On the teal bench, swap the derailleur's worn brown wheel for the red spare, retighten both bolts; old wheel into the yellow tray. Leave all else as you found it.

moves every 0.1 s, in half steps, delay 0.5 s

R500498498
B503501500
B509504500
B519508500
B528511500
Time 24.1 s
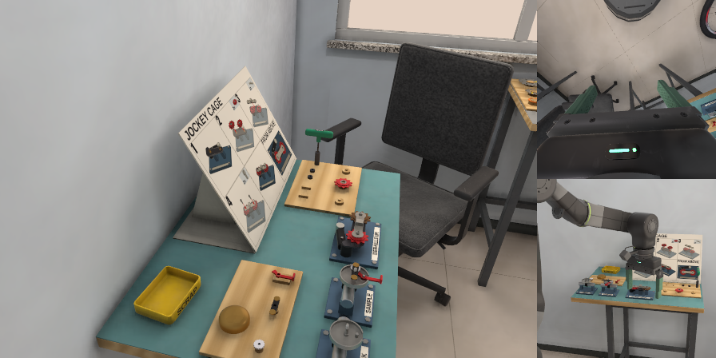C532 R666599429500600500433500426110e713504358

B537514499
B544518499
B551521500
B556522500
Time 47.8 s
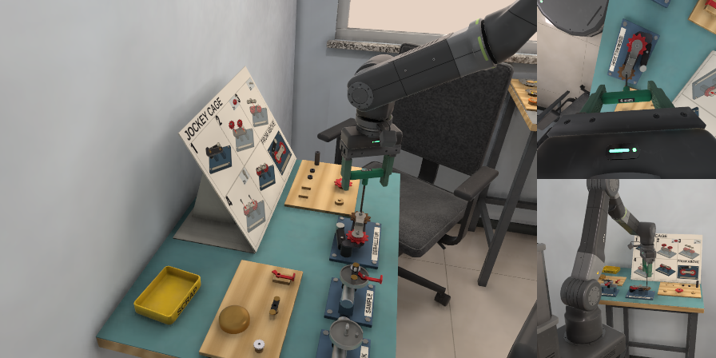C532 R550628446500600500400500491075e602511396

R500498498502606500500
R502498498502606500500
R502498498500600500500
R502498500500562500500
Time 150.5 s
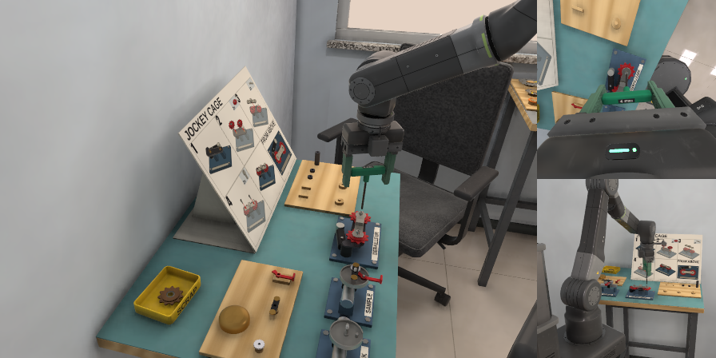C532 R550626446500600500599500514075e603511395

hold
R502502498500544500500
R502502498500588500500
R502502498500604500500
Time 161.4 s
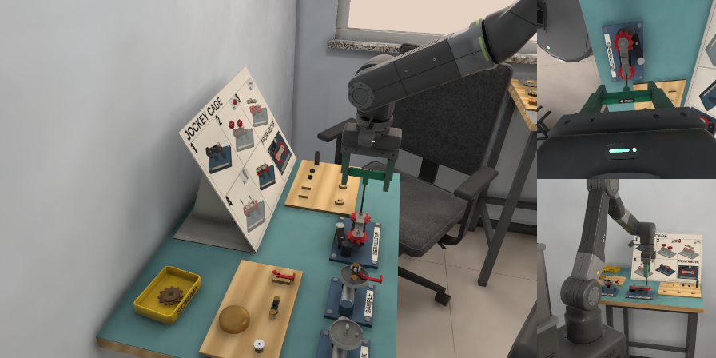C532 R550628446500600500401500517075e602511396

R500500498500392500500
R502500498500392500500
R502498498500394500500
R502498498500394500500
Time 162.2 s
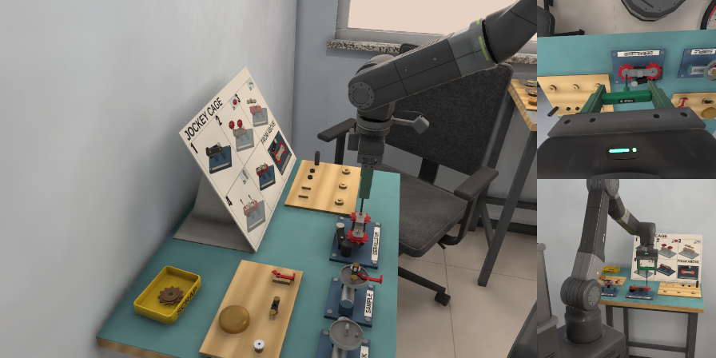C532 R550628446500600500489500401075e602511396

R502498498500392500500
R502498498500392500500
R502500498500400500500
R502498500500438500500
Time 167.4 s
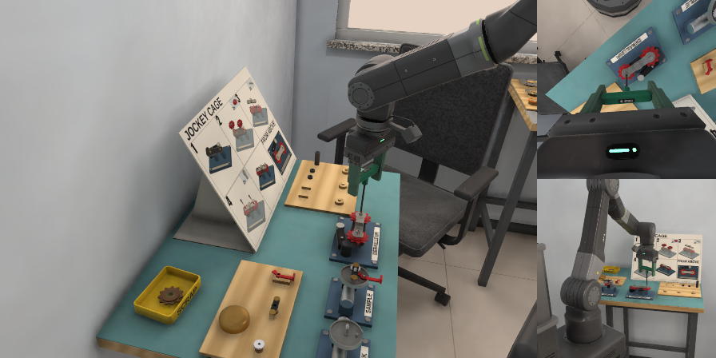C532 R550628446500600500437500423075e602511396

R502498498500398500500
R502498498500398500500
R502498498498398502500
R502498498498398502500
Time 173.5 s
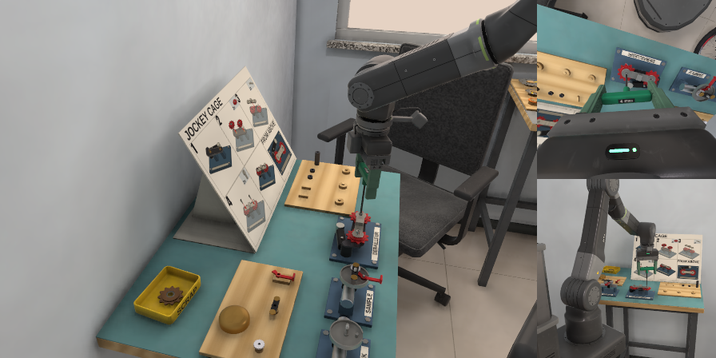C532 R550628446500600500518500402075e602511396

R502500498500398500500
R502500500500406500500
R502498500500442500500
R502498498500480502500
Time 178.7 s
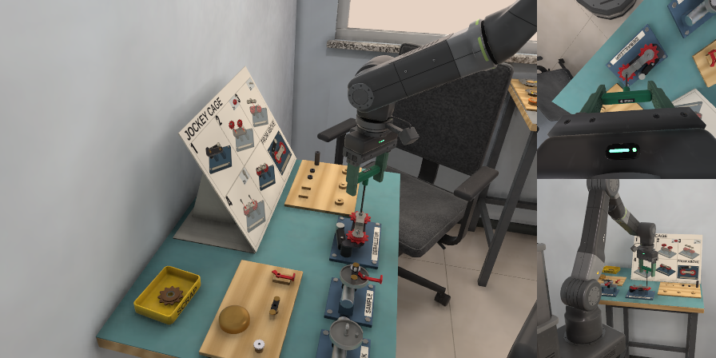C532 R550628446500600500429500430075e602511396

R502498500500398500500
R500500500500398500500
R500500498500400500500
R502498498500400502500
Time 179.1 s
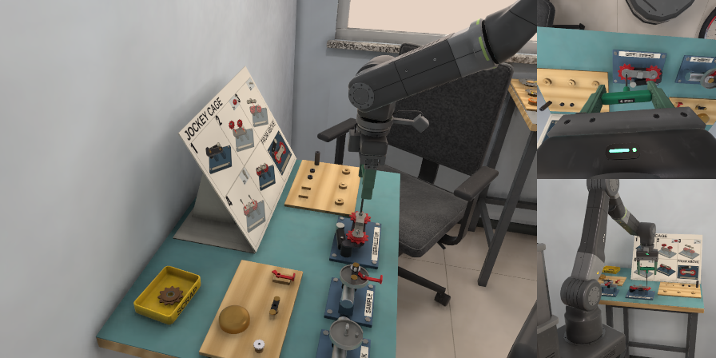C532 R550628446500600500499500400075e602511396

R502498498500398502500
R502498500500398500500
R502498498500406500500
R502498498500442500500
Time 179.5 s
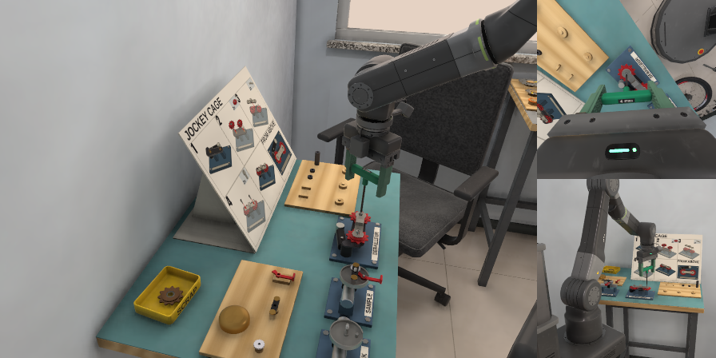C532 R550628446500600500570500428075e602511396

R502498498500480500500
hold
hold
R500506500
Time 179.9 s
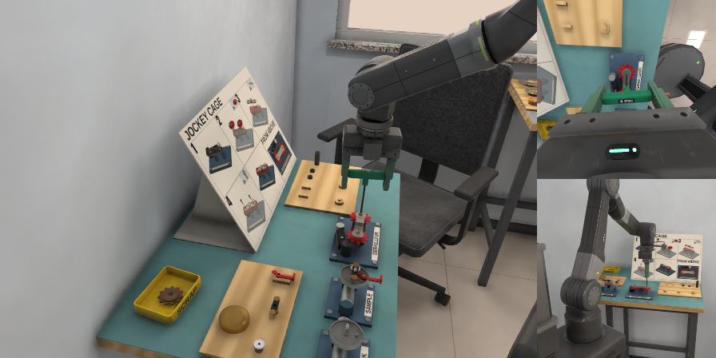C532 R550628446500600500600500497075e602511396

R500512500
R500510498500498500500
hold
hold
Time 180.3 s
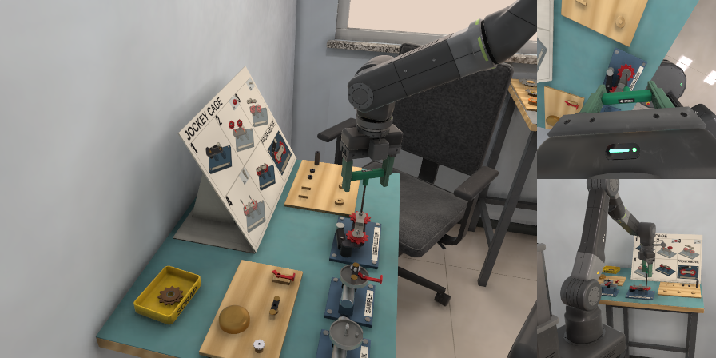C532 R550628446500600500597500523075e602511396

R502502498500542502500
R502502500500586502500
R500502500500600500500
R500502498500600500500
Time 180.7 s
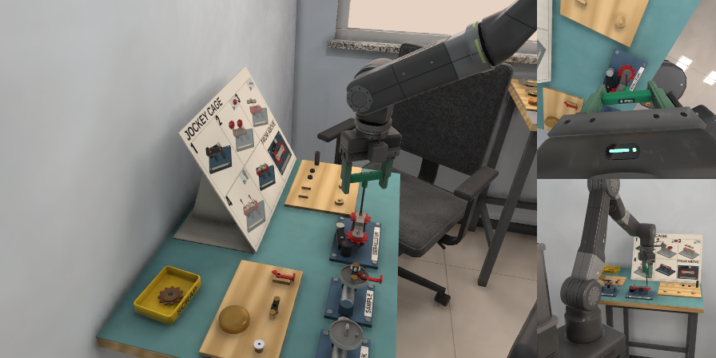C532 R550630446501600500597499524075e601512397

R500502498500600500500
R500502498500600500500
R500502498500600500500
R500502498500600500500
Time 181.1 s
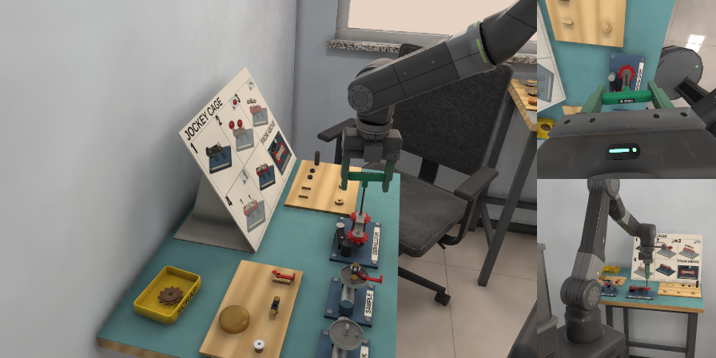C532 R550630446500600500599500483075e601512397

R500502498500602500500
R500502498500602502500
R502502498502600502500
R500502500500600500500
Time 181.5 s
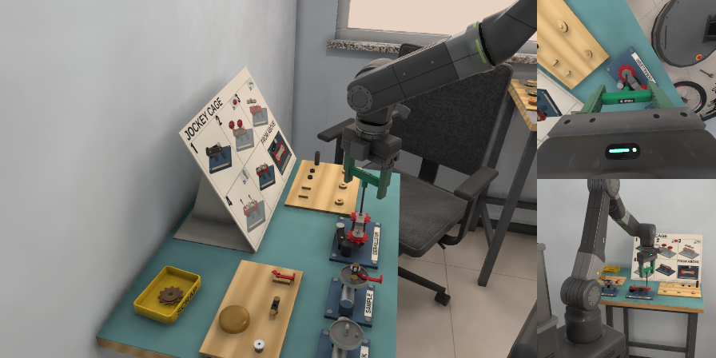C532 R550630446500600500561500420075e601512397

R500502500500600500500
R500502500500600500500
R500502498502602502500
R500502498502602502500
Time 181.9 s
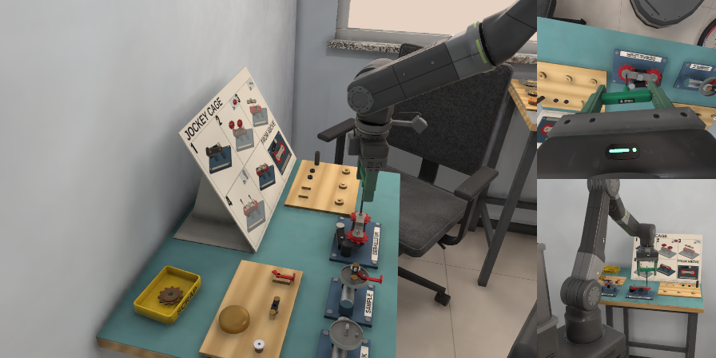C532 R550630446500600500489500401075e601512396

R500502500500602500500
R500502500500602500500
R500502500500600500500
R500502500502596500500
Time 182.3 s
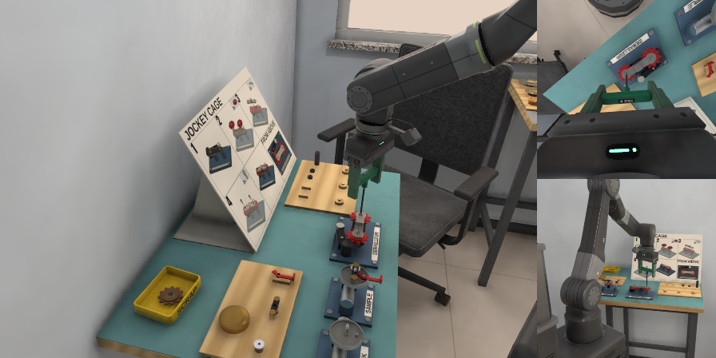C532 R550630446501600500424500435075e601512397

R500502500500596500500
R500502500500594500500
R500502500500588500500
R500502500500576500500
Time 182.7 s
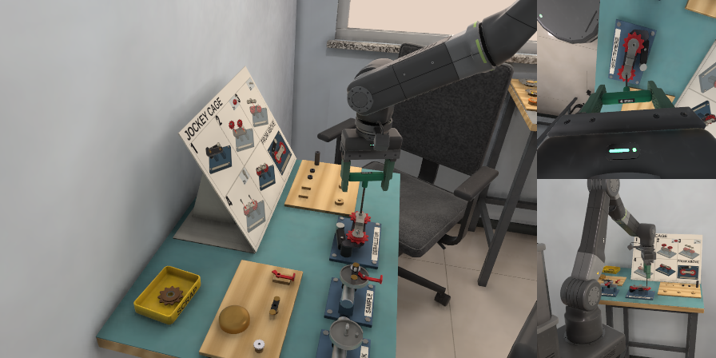C532 R550630446500600500400500504075e601512396

R500502500500548500500
R500502500500522500500
hold
hold
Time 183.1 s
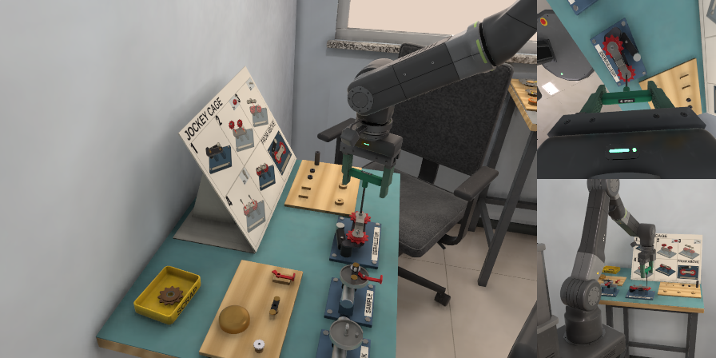C532 R550630446500600500424500565075e601512396

R500502500500492500500
R500502500500478500500
R500494500500482500500
R500488500500486500500
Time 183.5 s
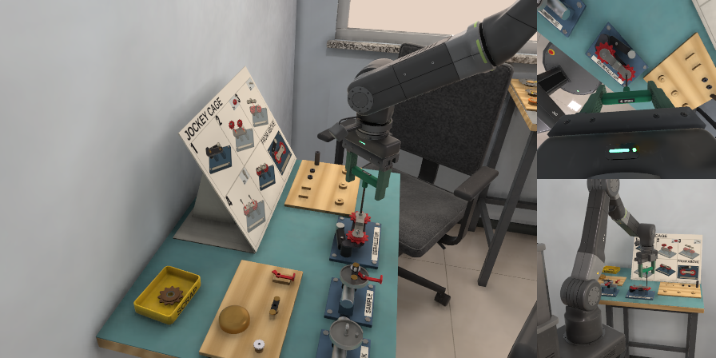C532 R550630446500600500443500582075e601512396

R500484498500460502500
R501486494500426502500
R502488492500408500500
R500490492500404500500
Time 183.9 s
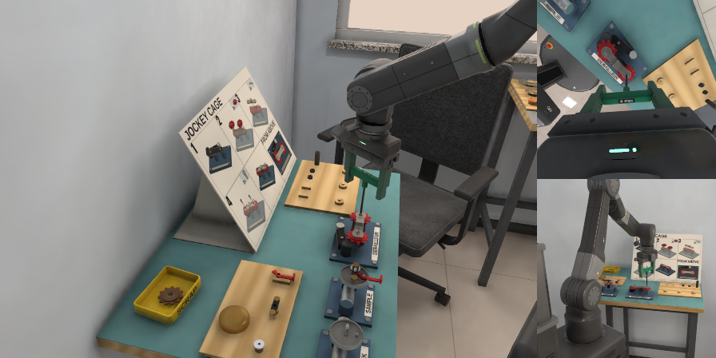C532 R550630446501600500435500576075e601512397

R498492489500402500500
R499492487500400500500
R501494488500400500500
R501494488500402500500
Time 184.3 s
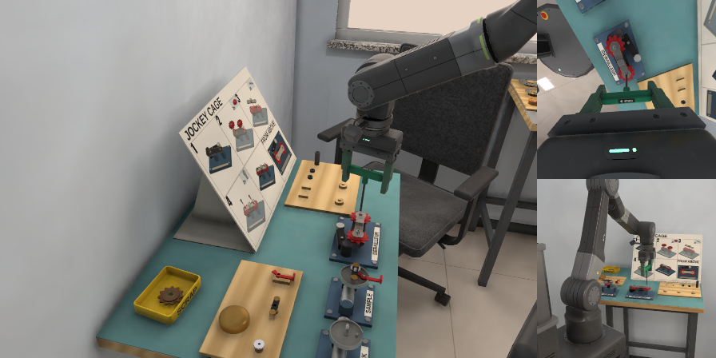C532 R550627445500600500411500545075e602511396

R499494487500402500500
R499496487498400500500
R499496487498400500500
R499496487500400500500
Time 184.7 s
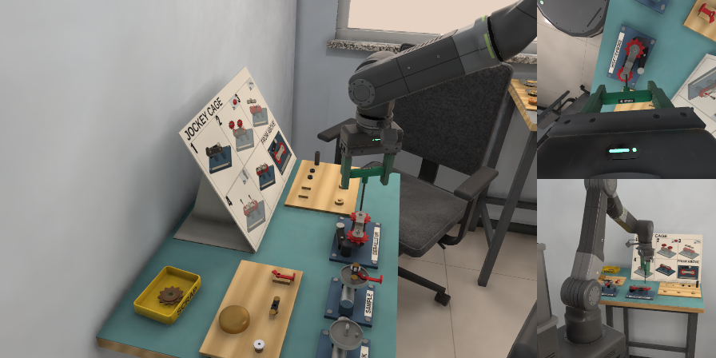C532 R549625443500600500404500472075e603510394

R499496487500400502500
R499496487500402502500
R499496487500402500500
R499496487500400500500
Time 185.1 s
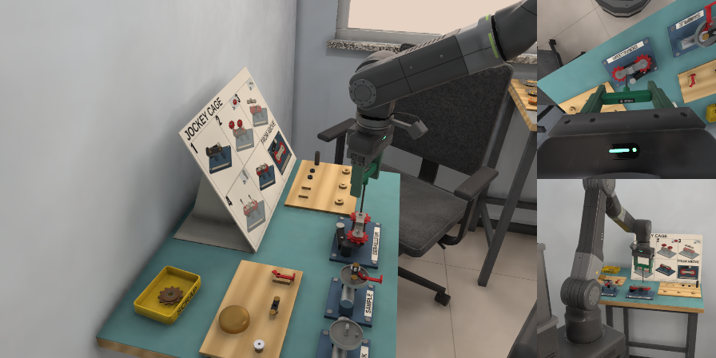C532 R549625441500600500450500414075e604510393

R499498487500400500500
R499498487500400500500
R499496487500400502500
R498496489500402502500
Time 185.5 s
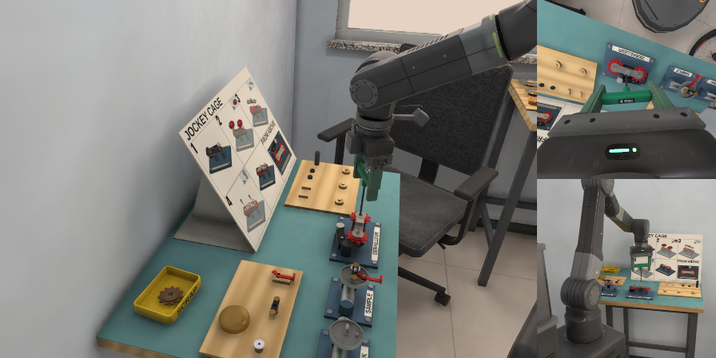C532 R548624438500600500523500403075e605509391

R498498489500402500500
R499498487500400500500
R499498485500400500500
R499496487500400502500
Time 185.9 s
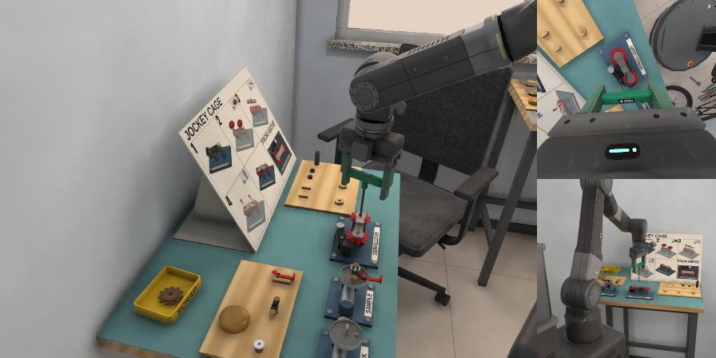C532 R548624435500600500584500446075e605509390

R499498487500402502500
R499498487500408500500
R498498489500440500500
R500498490498474500500
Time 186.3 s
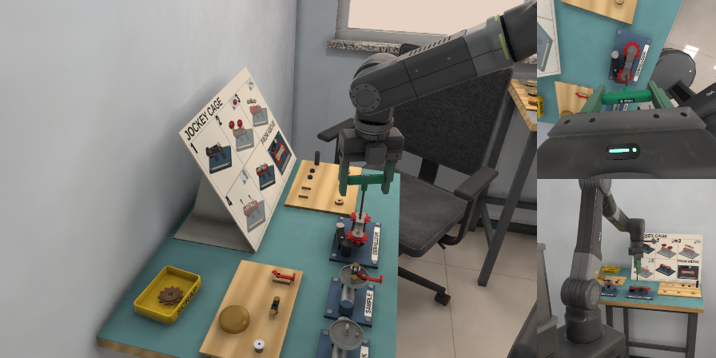C532 R547623433500600500598500519075e605508389

hold
R500498498
hold
hold
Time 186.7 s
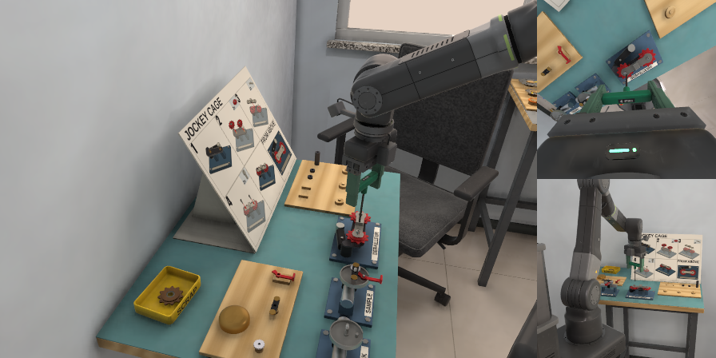C532 R546623430500600500563500577075e606508387

hold
R502510500
R502520502
R502522502
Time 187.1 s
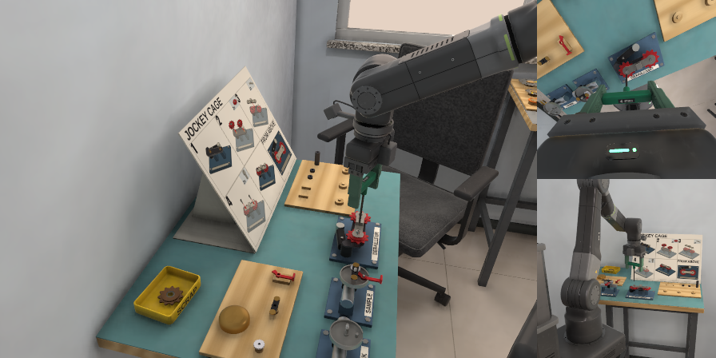C532 R546623429500600499559500581075e606508387

R500516500
R500514500
R502512498
R502508498
hold
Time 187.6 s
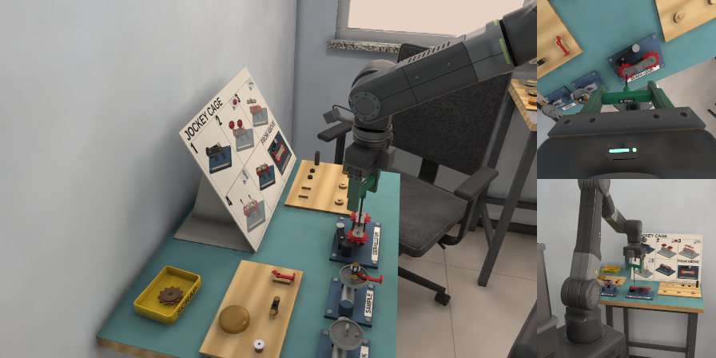C532 R546626430500600499559500581075e604509388

hold
R502502498
R502496498
R502484498
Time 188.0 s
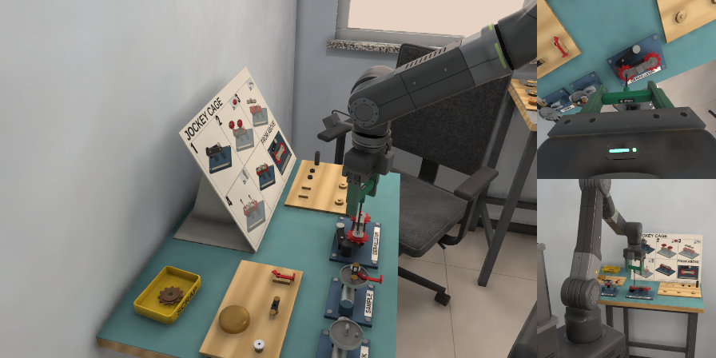C532 R546628430500600500559500581075e602509389

R502472500
R502474500
R502484498
R502492498
hold
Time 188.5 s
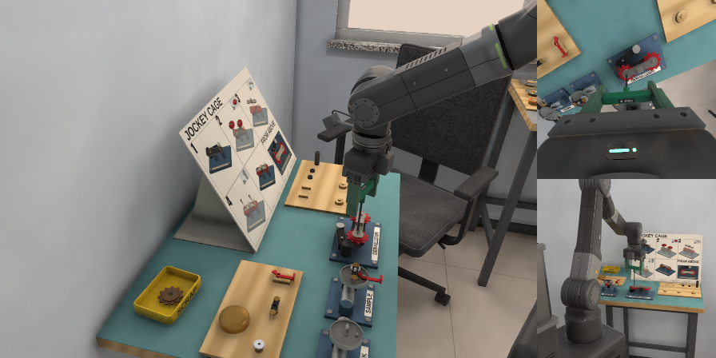C532 R546628429500600499559500581075e603509388

hold
hold
R502510498
R502520500
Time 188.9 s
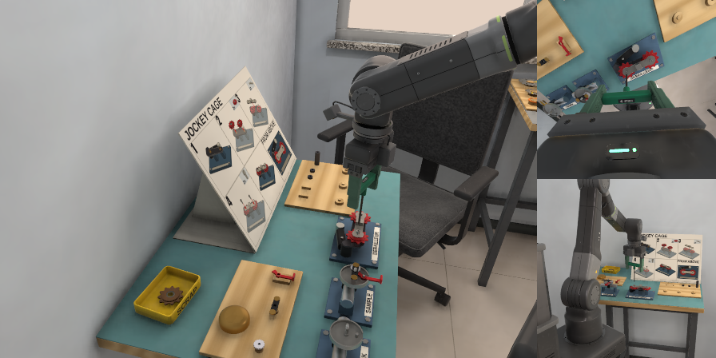C532 R546623429500600499559500581075e605508387

R502520500
R502516500
R502514498
R502512498
R502506498
